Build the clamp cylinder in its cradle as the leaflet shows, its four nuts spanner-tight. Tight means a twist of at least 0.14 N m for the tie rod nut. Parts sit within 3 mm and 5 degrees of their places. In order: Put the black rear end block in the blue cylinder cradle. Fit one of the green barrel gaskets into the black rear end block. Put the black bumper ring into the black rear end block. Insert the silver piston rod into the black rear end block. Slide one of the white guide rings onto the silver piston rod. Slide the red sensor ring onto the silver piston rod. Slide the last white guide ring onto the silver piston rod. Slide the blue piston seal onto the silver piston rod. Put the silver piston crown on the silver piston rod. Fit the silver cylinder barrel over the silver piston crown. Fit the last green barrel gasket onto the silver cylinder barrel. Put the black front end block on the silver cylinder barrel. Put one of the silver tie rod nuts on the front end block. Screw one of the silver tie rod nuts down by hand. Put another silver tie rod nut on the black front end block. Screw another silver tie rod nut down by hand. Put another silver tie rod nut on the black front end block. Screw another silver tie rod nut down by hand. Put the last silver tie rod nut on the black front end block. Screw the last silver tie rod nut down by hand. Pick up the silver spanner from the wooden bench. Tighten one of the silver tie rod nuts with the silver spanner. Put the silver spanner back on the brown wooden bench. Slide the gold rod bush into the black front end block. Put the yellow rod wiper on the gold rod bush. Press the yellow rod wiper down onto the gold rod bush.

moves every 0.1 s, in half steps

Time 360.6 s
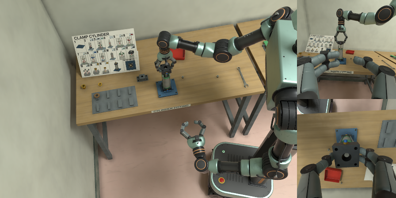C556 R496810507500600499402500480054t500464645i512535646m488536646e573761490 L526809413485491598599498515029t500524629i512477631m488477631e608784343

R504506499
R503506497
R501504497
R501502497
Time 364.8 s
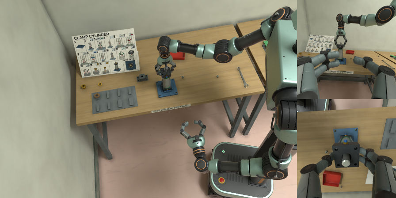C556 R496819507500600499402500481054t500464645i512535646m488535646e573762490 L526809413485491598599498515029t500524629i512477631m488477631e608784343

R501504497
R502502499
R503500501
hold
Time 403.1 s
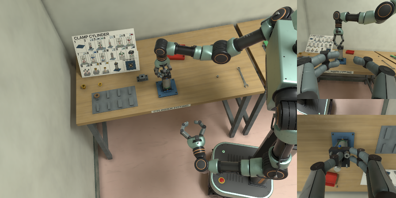C556 R492816501501600500403501475014t500484646i512515647m488515647e569759486 L526809413485491598599498515029t500524629i512477631m488477631e608784343

hold
hold
Rt500506500i500494500m500494500
hold
Rt500506500i500493500m500494500
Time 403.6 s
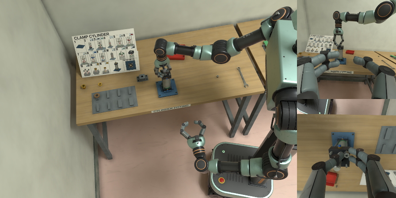C556 R492816501501600500403501475010t500486646i512513647m488513647e569759486 L526809413485491598599498515029t500524629i512477631m488477631e608784343

Rt500500499i500493499m500494499
Rt500503499i500498499m500498499
Rt500506497i500497498m500496498
Rt500511496i500496498m500495498
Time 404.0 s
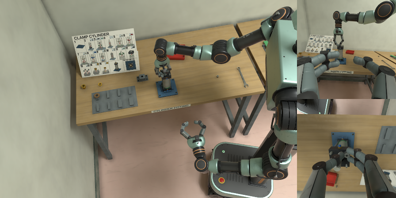C556 R492816501501600500403501475004t500488646i512508646m488508647e569759486 L526809413485491598599498515029t500524629i512477631m488477631e607784343

Rt500512495i500495497m500494497
R502496499501508502500i500495498
R502496499501522502500t500509496
R501496497500548500500
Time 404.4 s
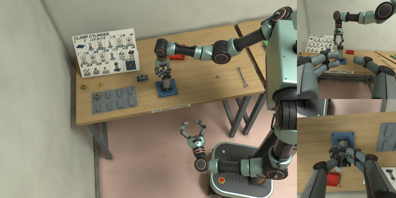C556 R492816501500600500401500486002t500489645i512507646m488508646e569759486 L526809413485491598599498515029t500524629i512477631m488477631e608784343

R501496497500580500500
R501496497500598500500
R501498497500604500500
R501498497501590502500
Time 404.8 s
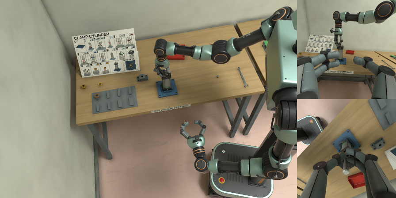C556 R491817500501600500415501553002t500489645i512507646m488508646e569758486 L526809413485491598599498515029t500524629i512477631m488477631e608784343

R502498499501566502500
R504498499500536500500t500505498i500498499m500497499
R502496499500516500500t500499500i500499500m500499500
R502496499500504500500t500498500i500502500m500501500
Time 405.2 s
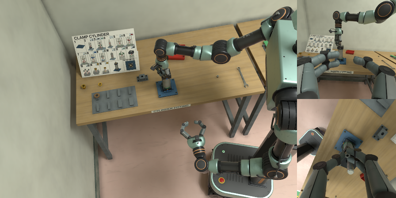C556 R490816500500600500430500571004t500488646i512508646m488509647e569759486 L526809413485491598599498515029t500524629i512477631m488477631e608784343

Rt500497500i500503500m500503500
Rt500497500i500504500m500504500
Rt500497500i500504500m500504500
Ri500503500m500503500
Ri500503500
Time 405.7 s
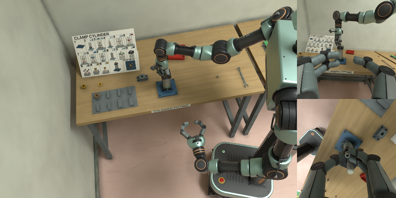C556 R490816500500600500430500571013t500484646i512513646m488514647e569759486 L526809413485491598599498515029t500524629i512477631m488477631e608784343

hold
Ri500502500m500501500
R504500501500492500500
R504500501500478500500
R503498501500452500500
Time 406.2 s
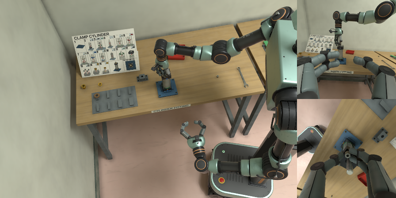C556 R491817500500600500422500563014t500484646i512514646m488515647e569759486 L526809413485491598599498515029t500524629i512477631m488477631e608784343

R503496501500422500500
R503496501500400500500
R504498501500394500500
R504498501500408500500
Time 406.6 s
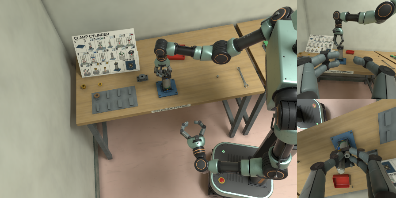C556 R491816500500600500400500508014t500484646i512514646m488515647e569759486 L526809413485491598599498515029t500524629i512477631m488477631e608784343

R503498501500432500500
R503496501500462500500
R503496501500484500500
hold
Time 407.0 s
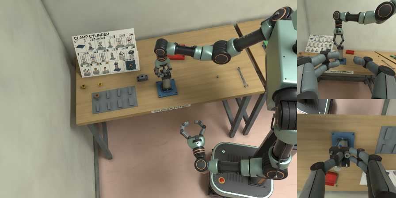C556 R492816501500600500403500474014t500484646i512514646m488515647e570759486 L526809413485491598599498515029t500524629i512477631m488477631e608784343

hold
Rt500506500i500496500m500495500
hold
Ri500496500m500495500
Rt500501500i500496501m500494500
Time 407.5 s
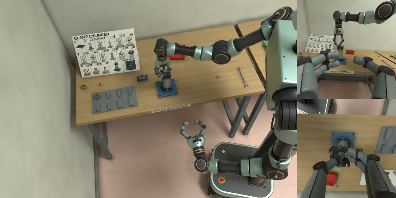C556 R492816501500600500403501474006t500488646i512511646m488511647e569759486 L526809413485491598599498515029t500524629i512477631m488477631e608784343

Ri500496500m500499499
Ri500495500m500500499
R502498499500508500500t500503499i500499499m500497499
R502498499500524500500t500507497i500498498m500494498
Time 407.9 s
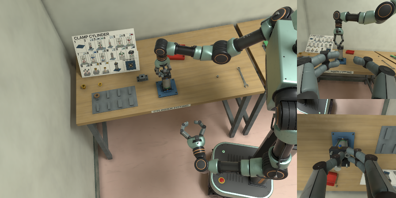C556 R492816501500600500403501477005t500487646i512508647m488510647e569759486 L526809413485491598599498515029t500524629i512477631m488477631e608784343

R502498499500550500500t500509496i500497498m500493498
R502496499500578500500
R502496499501598502500t500507497
R502498499501604502500t500507497m500494498
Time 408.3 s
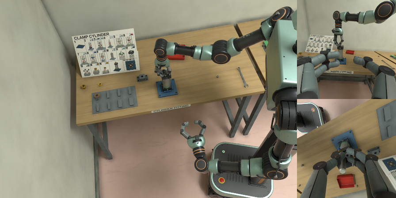C556 R491816500501600500402501518003t500489645i512508646m488509647e569759486 L526809413485491598599498515029t500524629i512477631m488477631e608784343

R502498499500590500500t500508497i500496499m500493498
R503498501500566500500t500509496i500495498
R503498501500538500500t500505498i500498499m500496498
R503498501500516500500t500499500i500501500m500500499
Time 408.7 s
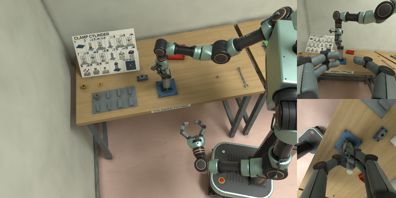C556 R490816500501600500428500570002t500489646i512507646m488508647e569758486 L526809413485491598599498515029t500524629i512477631m488477631e608784343

Rt500498500i500502500m500502500
Rt500497500i500503500m500503500
Rt500497500i500505500m500504500
Rt500497500m500504500
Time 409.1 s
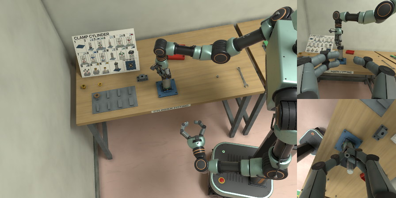C556 R490816500501600500430500571008t500486646i512510646m488511647e569758486 L526809413485491598599498515029t500524629i512477631m488477631e608784343

Ri500504500
R504498499m500503500
R504498499501492502500
R504498499501478502500m500501500
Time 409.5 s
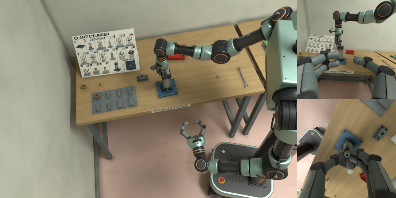C556 R490816500501600500429500571013t500484646i512514646m488514647e569759486 L526809413485491598599498515029t500524629i512477631m488477631e608784343

R504498501500452500500i500501501
R504496501500422500500
R503496501500402500500
R503498503500396500500
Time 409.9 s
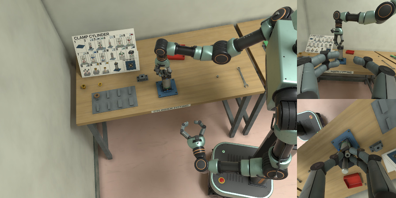C556 R491816500500600500403500526014t500484646i512515647m488515647e570759486 L526809413485491598599498515029t500524629i512477631m488477631e608784343

R503498503500410500500
R504498501500436500500
R503498501500462500500
R503498501500482500500
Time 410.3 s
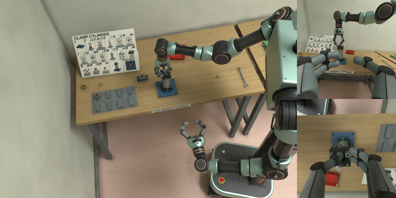C556 R492816501500600500403500476014t500484646i512515647m488515647e570760486 L526809413485491598599498515029t500524629i512477631m488477631e608784343

hold
hold
Rt500506500i500494500m500495500
hold
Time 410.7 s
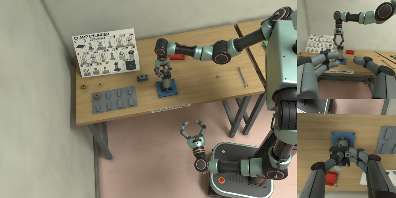C556 R492816501500600500403500474010t500486646i512513647m488513647e570760486 L526809413485491598599498515029t500524629i512477631m488477631e608784343

Rt500506500i500494500m500495500
Rt500506500i500499500m500495500
Rt500501499i500500499m500495500
Rt500502499i500497499m500499500
Rt500505497i500493497m500497498
